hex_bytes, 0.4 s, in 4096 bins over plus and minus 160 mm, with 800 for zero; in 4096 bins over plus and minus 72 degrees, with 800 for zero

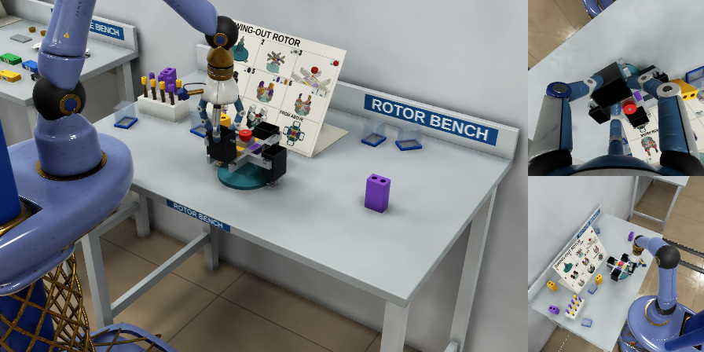R -113 775 1440, -7 100 6, 10 -6 99, 41, tips 0 -30 146, 23 13 145, -26 14 146. Base. Camera 943, 0 53 85, 100 1 0

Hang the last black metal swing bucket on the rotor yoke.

7FB7F88627FC8057F9D20800800800800800800800800800800800800
